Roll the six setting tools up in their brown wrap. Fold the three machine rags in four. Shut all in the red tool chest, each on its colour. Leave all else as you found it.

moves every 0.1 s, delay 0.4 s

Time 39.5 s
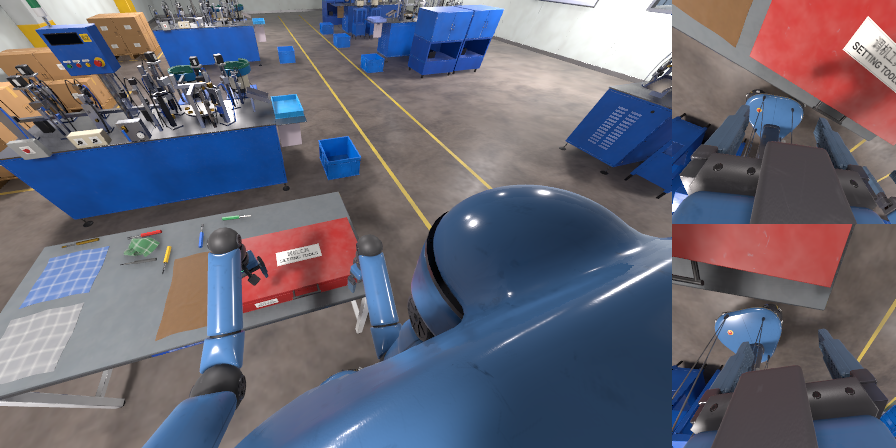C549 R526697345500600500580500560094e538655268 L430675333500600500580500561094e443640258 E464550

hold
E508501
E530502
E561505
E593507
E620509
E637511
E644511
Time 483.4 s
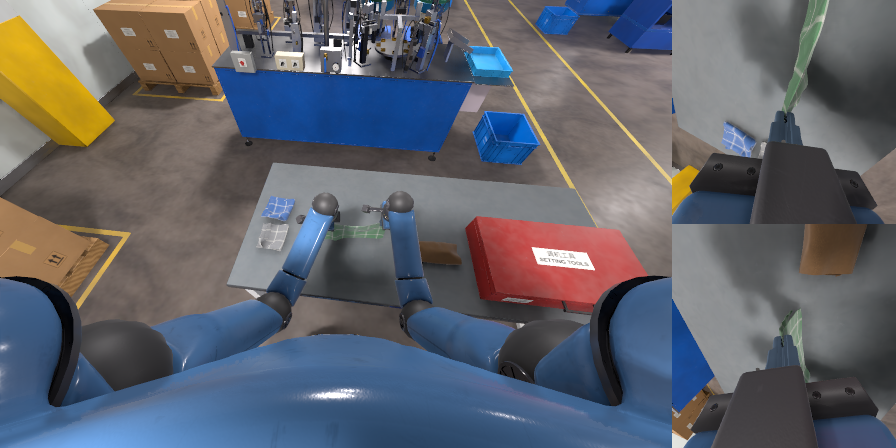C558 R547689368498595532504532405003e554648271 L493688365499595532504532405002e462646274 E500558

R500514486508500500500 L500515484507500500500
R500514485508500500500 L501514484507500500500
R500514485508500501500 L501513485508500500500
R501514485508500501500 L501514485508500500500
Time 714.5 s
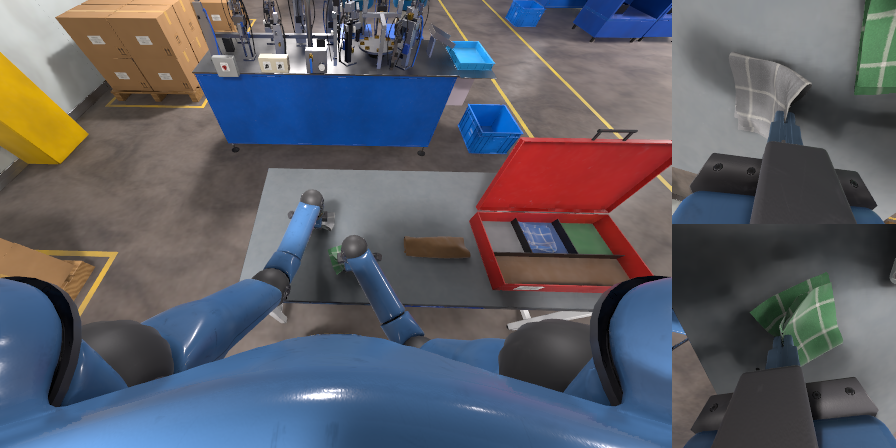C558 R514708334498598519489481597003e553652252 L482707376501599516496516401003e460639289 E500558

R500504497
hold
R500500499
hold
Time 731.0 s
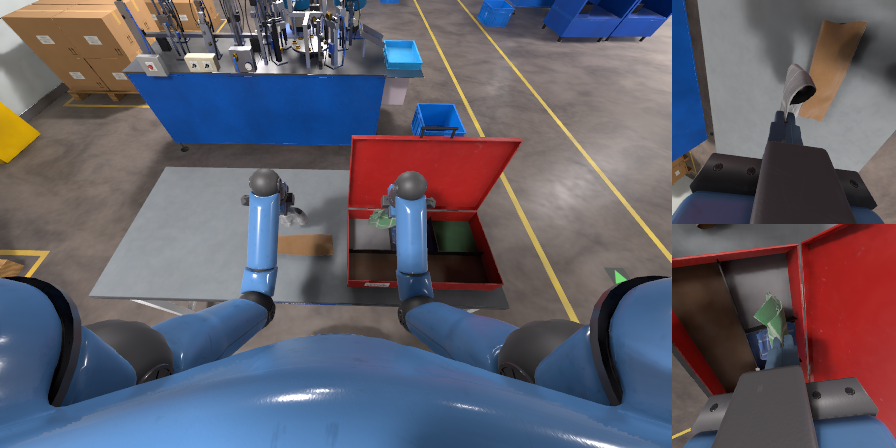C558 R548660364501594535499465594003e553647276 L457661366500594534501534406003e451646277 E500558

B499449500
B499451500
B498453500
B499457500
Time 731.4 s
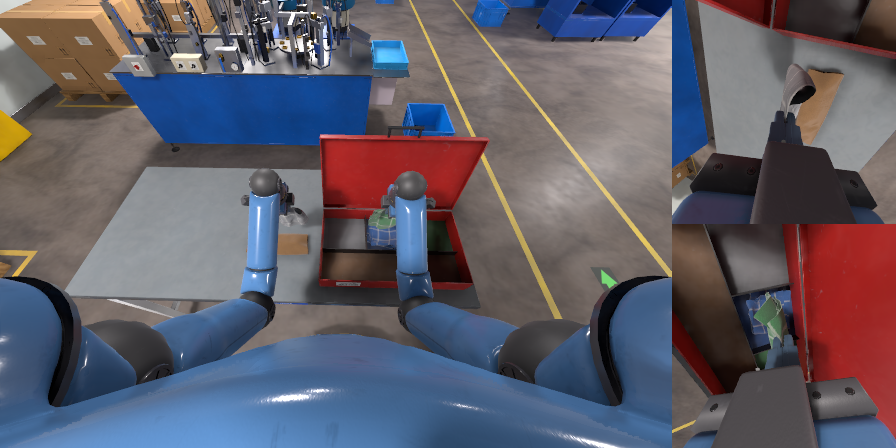C558 R548660364501594535499465594003e553647276 L457661366500594534501534406003e450646277 E500558

B499460500
B499463500
B499467500
B500470500
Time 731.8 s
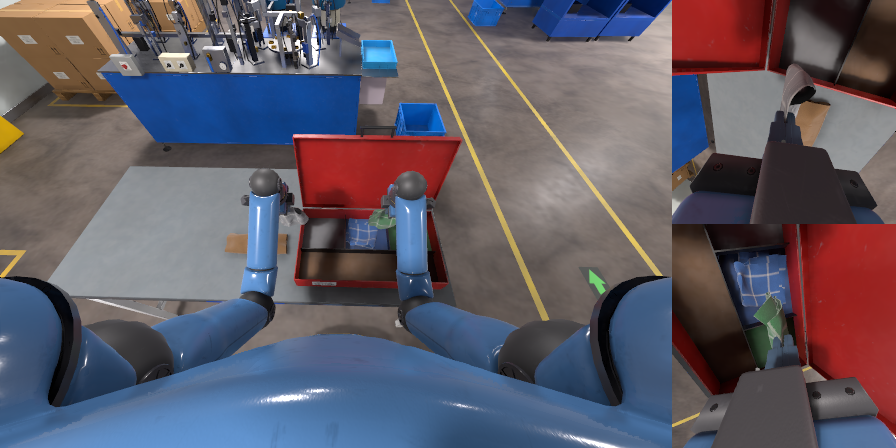C558 R548660364501594535499465594003e553647276 L457661366500594534501534406003e451646277 E500558

B500474500
B499478500
B499482500
B500485500
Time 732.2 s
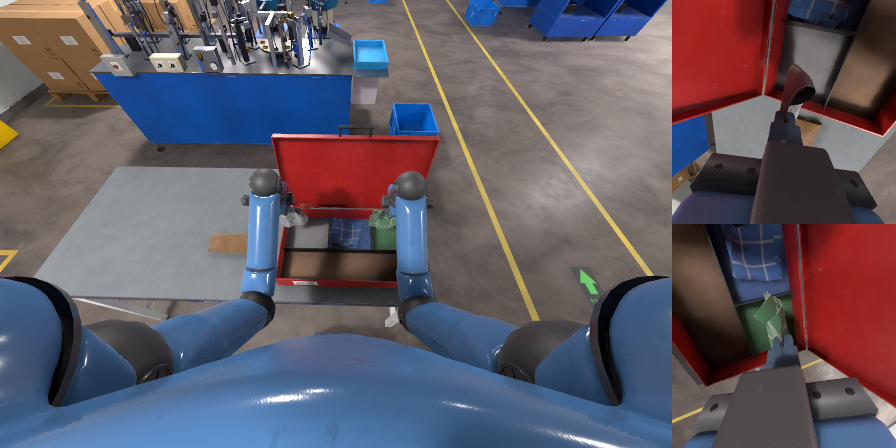C558 R548660364501594535499465594003e553647276 L457661366500594534501534406003e450646277 E500558

B500489500
B500494500
hold
hold
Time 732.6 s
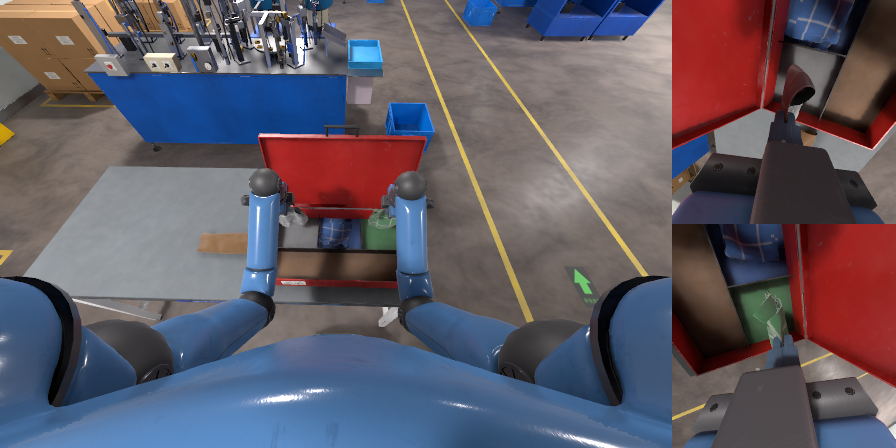C558 R548660364501594535499465594003e553647276 L457661366500594534501534406003e450646277 E500558

hold
hold
hold
hold
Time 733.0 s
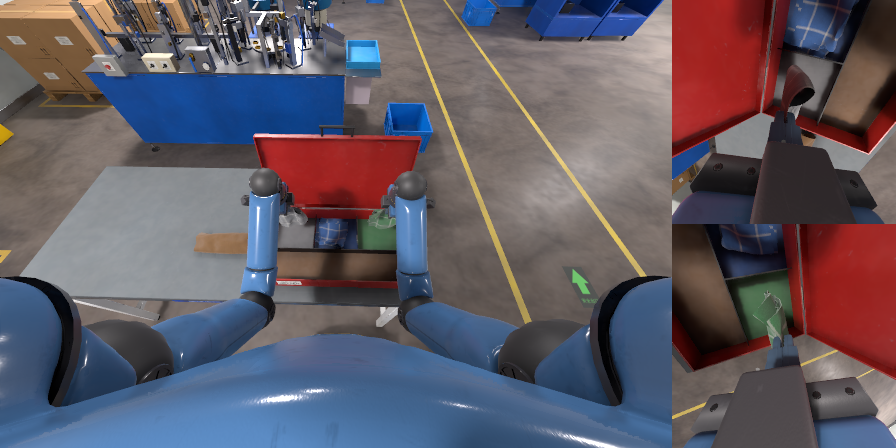C558 R548660364501594535499465594003e553647276 L457661366500594534501534406003e450646277 E500558

hold
hold
hold
hold
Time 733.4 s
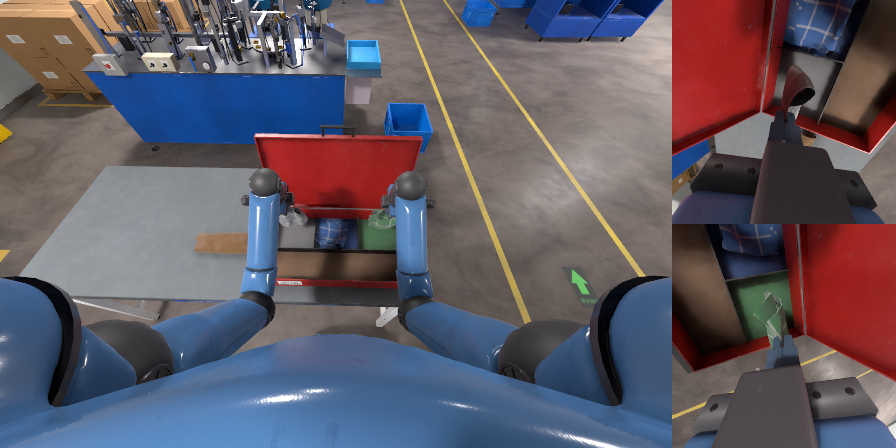C558 R548660364501594535499465594003e553647276 L458661366500594534501534406003e451646277 E500558

R500500501 L500500501
R501502505 L500501505
R501504511501500500500 L500503510501500500500
R501507516502501501500 L500506515502500500500
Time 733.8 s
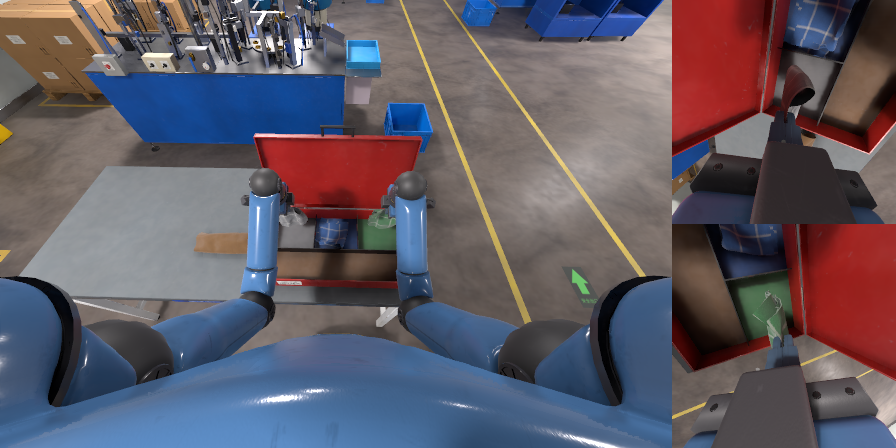C558 R548660364501594535499465594003e553647276 L457661366500594534501534406003e451646277 E500558

R500509518502501501500 L499508518502500501500
R500510518502500501500 L499508518503500501500
R501511518503500501500 L500508516
R501512516 L499510514502500500500
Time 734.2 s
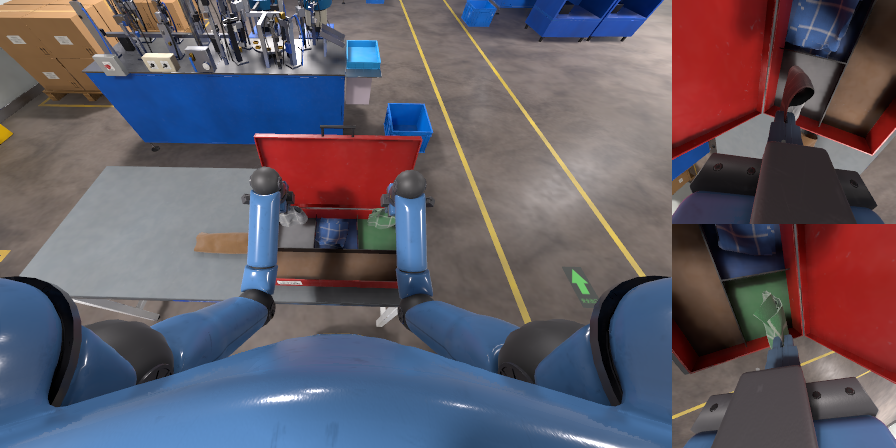C558 R548661367501594535499465594003e553646277 L457661369500594534501534406003e451645279 E500558

R500513515502501500500 L499511513503500500500
R500514514502501500500 L500511513
R499516514502500500500 L499512513
R500518513 L499515512501500500500
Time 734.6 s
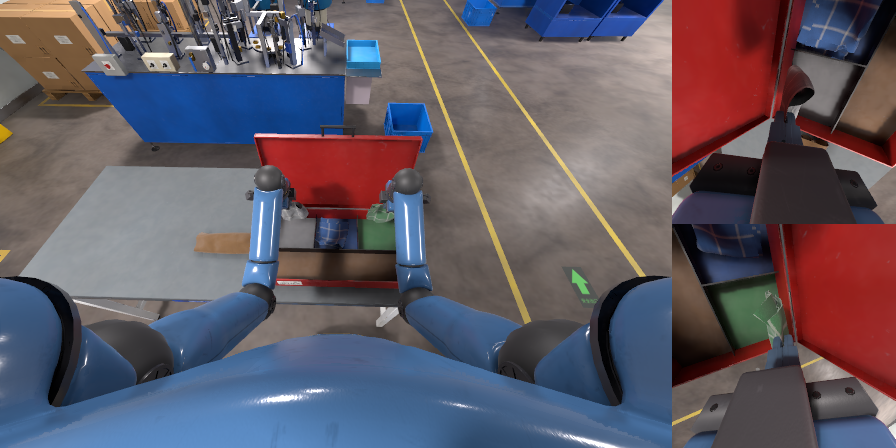C558 R548666375500593538500462593003e554645280 L457666376500593537501537407003e451644282 E500558

R500519511 L500516510
R500518505502500500500 L500516505502500500500
R500517499 L500517499
R500516493502500500500 L499518492502500500500
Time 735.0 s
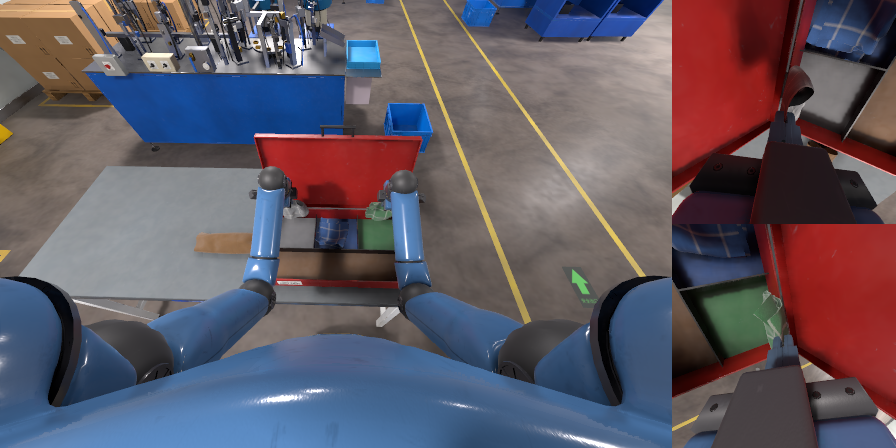C558 R548673382500592540501460592003e553644283 L457671383499592539501539408003e451643284 E500558

R500515489 L499517487
R500515488502500500500 L500516486502500500500
R500516488 L500517487
R499516489502500500500 L499517488501500501500
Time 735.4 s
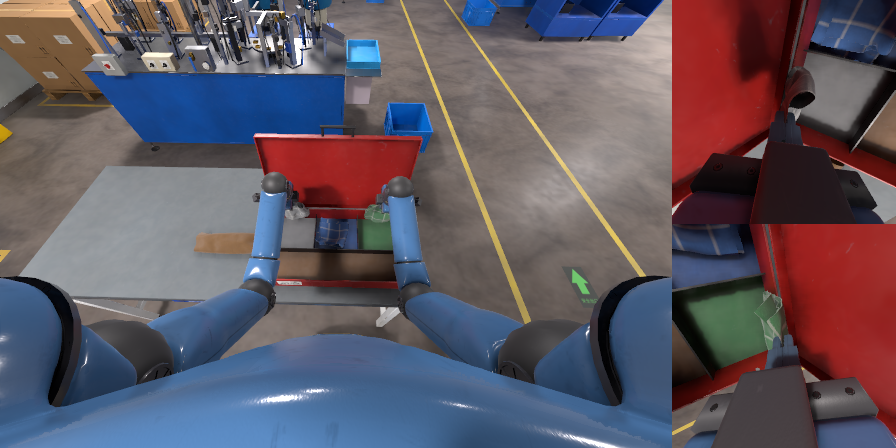C558 R548681384500591541500459591003e553644282 L456679385500592540501540408003e451643283 E500558

R499515489 L499516488502500501500
R500515488501500501500 L500516487502500500500
R501514487502500501500 L500516486502500500500
R501515486502500500500 L500516487502500500500
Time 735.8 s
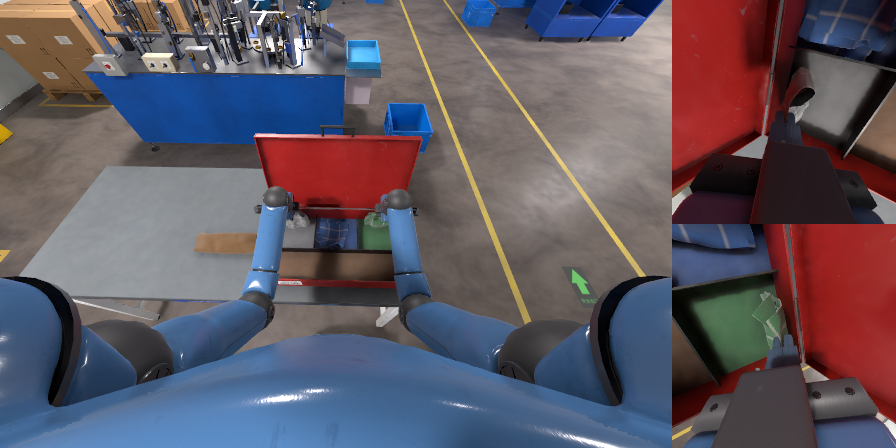C558 R548689380500590543500457590003e554647275 L456687380499591542501542409003e450647276 E500558

R501515486502500500500 L500516487502500500500
R500515487502500500500 L500516487
R500515487502500500500 L500516487502500500500
R500515486 L501516487
